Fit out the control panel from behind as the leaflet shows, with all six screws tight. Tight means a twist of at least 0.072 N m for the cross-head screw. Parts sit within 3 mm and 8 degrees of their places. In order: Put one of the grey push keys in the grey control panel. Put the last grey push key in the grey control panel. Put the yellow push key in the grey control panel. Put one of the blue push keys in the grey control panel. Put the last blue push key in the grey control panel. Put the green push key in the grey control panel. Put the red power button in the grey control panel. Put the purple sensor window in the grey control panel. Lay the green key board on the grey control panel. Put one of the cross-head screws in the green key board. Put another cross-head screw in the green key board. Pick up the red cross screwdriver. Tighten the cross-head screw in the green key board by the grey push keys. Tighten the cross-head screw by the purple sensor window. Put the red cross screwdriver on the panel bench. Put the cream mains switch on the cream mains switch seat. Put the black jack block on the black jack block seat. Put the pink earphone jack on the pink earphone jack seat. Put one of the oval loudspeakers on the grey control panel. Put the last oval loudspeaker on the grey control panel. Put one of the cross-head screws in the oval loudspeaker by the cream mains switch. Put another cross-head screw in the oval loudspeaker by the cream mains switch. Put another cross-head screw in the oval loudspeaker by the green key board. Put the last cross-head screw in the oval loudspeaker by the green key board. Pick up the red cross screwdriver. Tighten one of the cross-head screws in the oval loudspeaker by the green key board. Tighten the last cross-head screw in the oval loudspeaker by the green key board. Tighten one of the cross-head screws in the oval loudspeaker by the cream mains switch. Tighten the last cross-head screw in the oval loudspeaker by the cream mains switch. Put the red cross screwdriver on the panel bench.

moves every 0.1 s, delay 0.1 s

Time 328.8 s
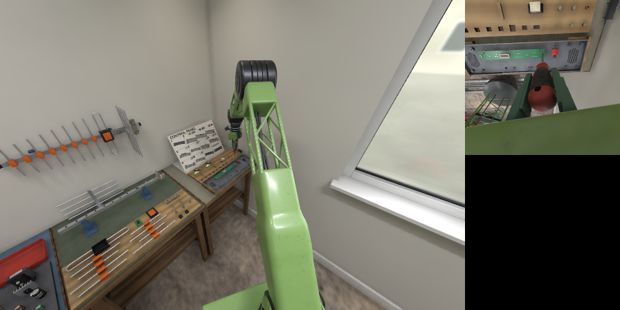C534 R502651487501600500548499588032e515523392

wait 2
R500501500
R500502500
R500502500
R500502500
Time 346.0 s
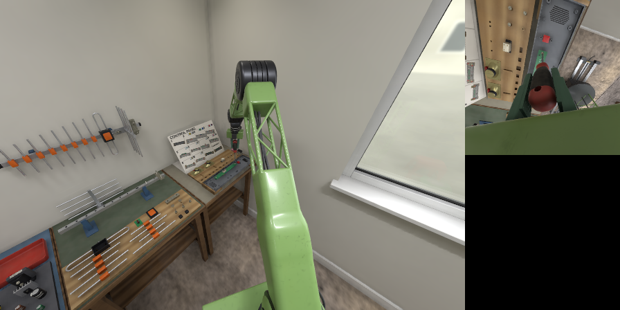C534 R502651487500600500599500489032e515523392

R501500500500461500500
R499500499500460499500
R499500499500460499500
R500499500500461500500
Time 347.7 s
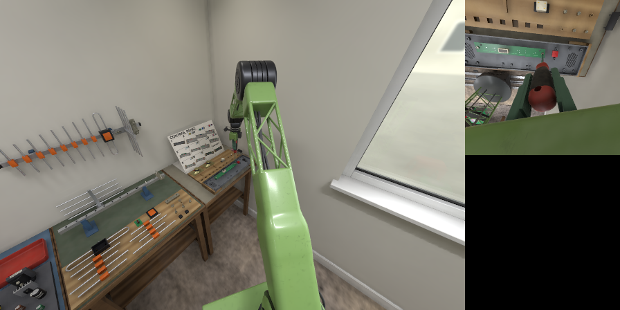C534 R502652487500600500535500593032e515523392

R500502501
R500502501
R500502500
R500503500
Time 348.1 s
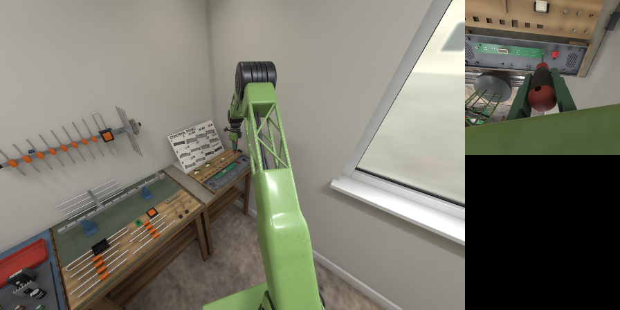C534 R502652487500600500536500593032e515523392

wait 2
R500502500
hold
R500503500
hold
R500504500
hold
R500504500500508500500
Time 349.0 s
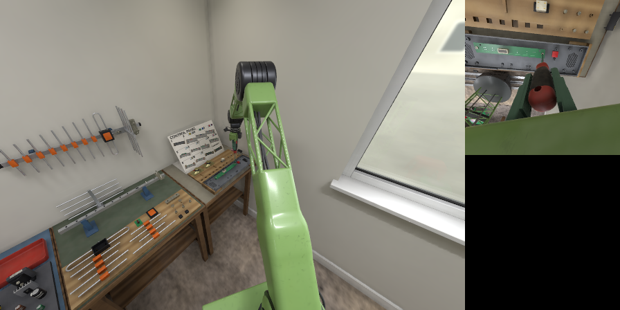C534 R502652487500600500536500593032e515523392

R500504500500519500500
R500504500500524500500
R500504500500526500500
R500504500500526500500
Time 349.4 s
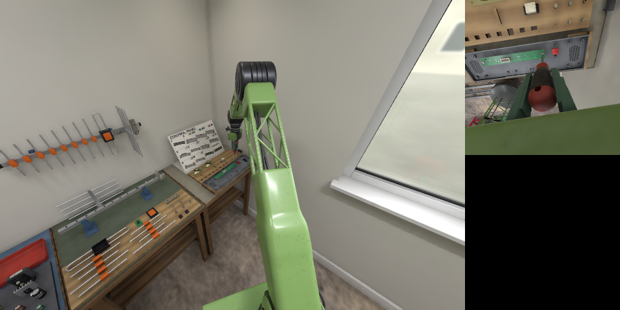C534 R502652487500600500564499577032e515524392

R500504500500526500500
R500504500500527500500
R500504500500527500500
R500504500500526500500
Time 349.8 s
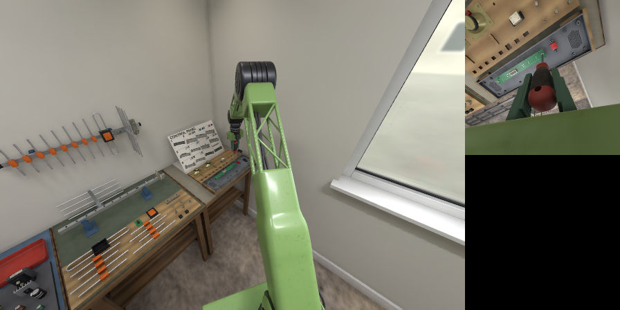C534 R502652487500600500589499545032e515524392

R500504500500526500500
R500504500500526500500
R500504500500526500500
R500504500500526500500
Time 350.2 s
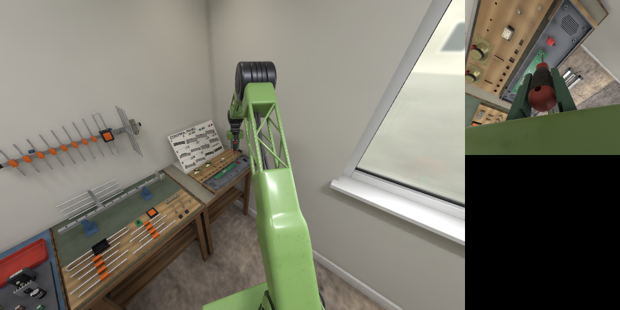C534 R502652487501600500600499507032e515524392

R500504500500526500500
R500504500500527500500
R500505500500527500500
R500504500500526500500
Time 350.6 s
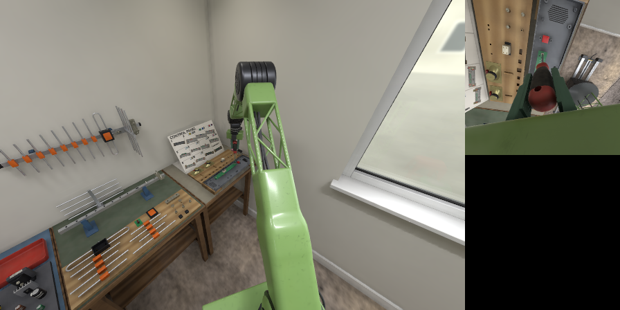C534 R502653487501600500596499472032e515524393

R500504500500526500500
R500504500500526500500
R500504500500526500500
R500505500500526500500
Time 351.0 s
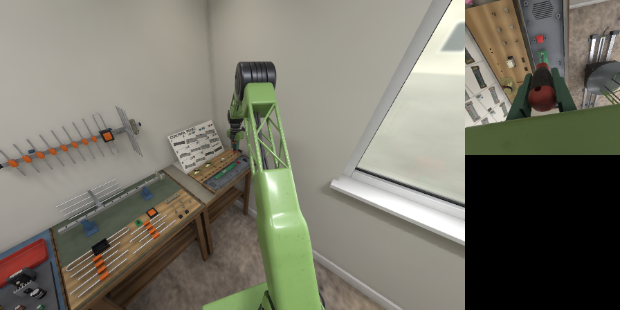C534 R502653487501600500574500433032e515524393

R500504500500526500500
R500504500500526500500
R500504500500527500500
R500504501500527500500
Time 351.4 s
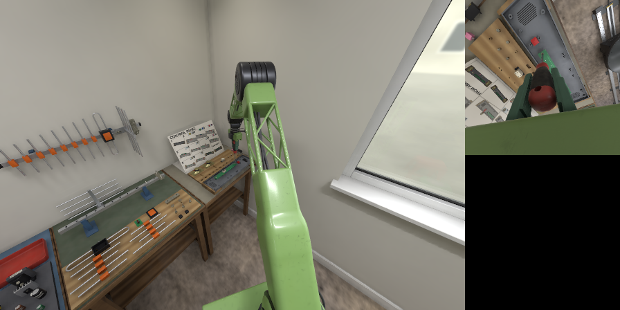C534 R502653487501600500547500412032e515524393

R500505501500526500500
R500504499501526500500
R500504499501526500500
R500504500500526500500
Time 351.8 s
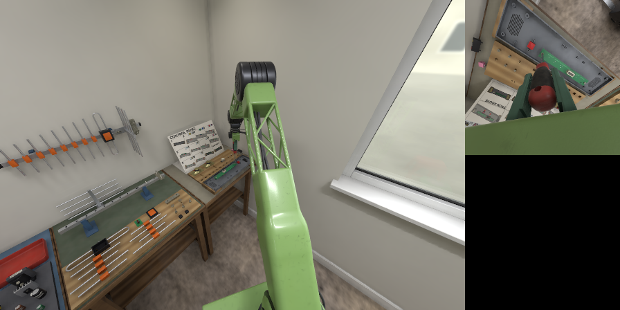C534 R502653487501600501504501400032e515524393

R500505500500526500500
R500504501500526500500
R500504501500526500500
R500501501500517500500
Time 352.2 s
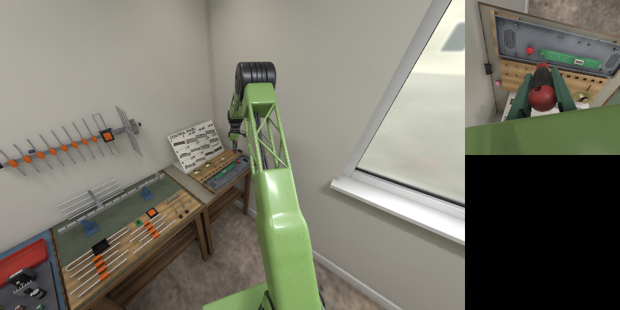C534 R502653487501600500465500406032e515524393

R500499499501505500500
R500499499501498500500
R500499500500496500500
R500499500500497500500
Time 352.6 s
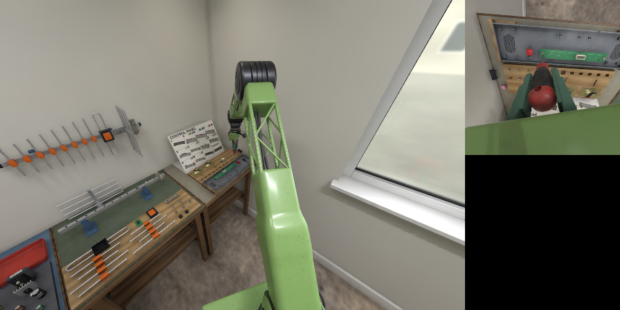C534 R502652487501600500463501407032e515523392

R500498500
R500497499
R500498500
R500498500
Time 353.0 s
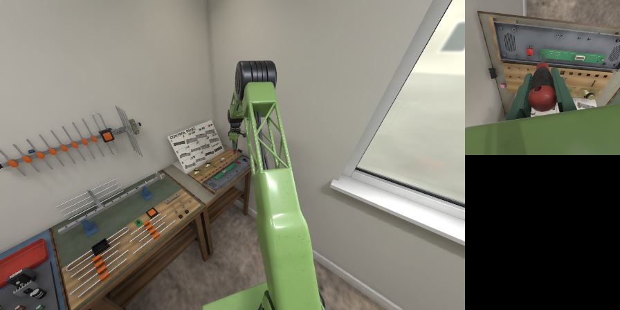C534 R502652486501600501464501407032e515523392

hold
hold
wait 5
R500500500500488500500
R500500501499471500500
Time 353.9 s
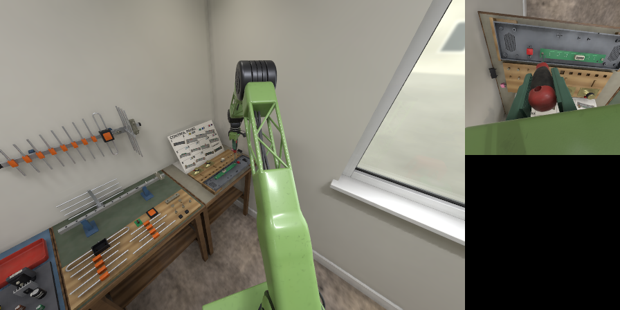C534 R502651486501600501467501406032e515523392

R500499501499463500500
R500500500500461500500
R500500500500461500500
R500500499500461500500
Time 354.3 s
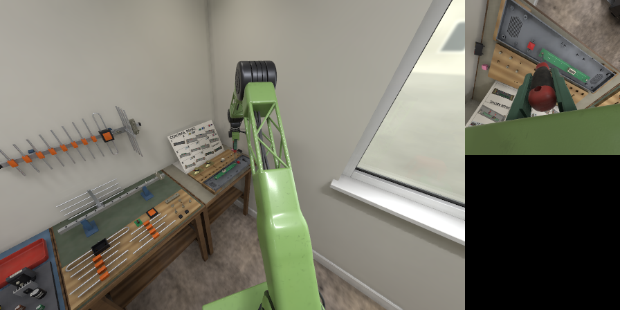C534 R502651487501600500523500403032e515523392

R500500499500461500500
R501499500500461500500
R500500502499460500500
R500500501499460500500
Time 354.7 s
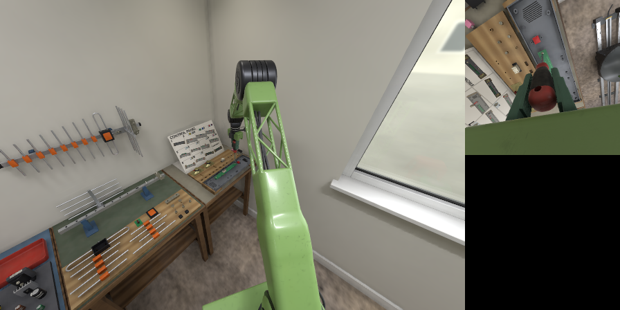C534 R502651487500600501574500433032e515523392

R500500499500461500500
R500499500500461500500
R499499500500461499500
R499500499500461499500
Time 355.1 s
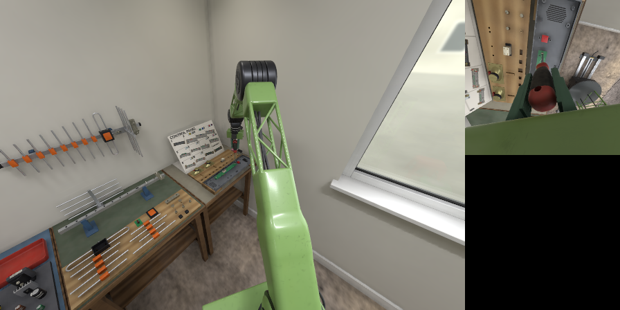C534 R502651487500600500598500480032e515523392

R500500499500460500500
R501500499500460500500
R501500500500461500500
R500499501499461500500
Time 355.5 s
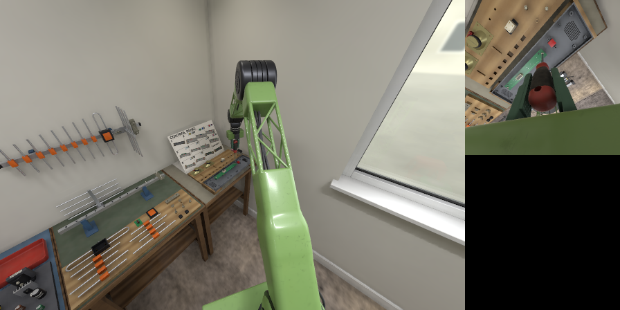C534 R502651486501600501588499547032e515523391

R500500501499461500500
R500500500500461500500
R500499500500461500500
R500500500500472500500
